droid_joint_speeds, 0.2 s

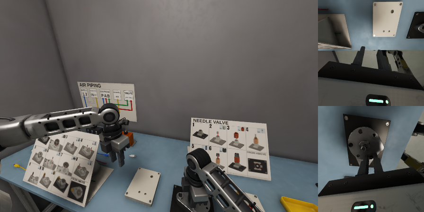R joints 48 -7 -57 75 38 -106 118, 423 68 71, 0 0 -100, -84 -55 0, 14. L joints 104 86 -101 124 93 -92 38, 328 357 213, 0 0 -100, 0 -100 0, 35. Torso joints 468. Base. Camera 121 46 564, 82 47 -33, 49 -87 0

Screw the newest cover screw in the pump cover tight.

[0.31, 0.16, -0.42, 0.01, 0.51, 0.21, -1.80, 0.87, 0.01, 0.00, 0.01, 0.00, 0.01, -0.02, 0.00, 0.68, -0.007, 0.000, 0.000, 0.00]
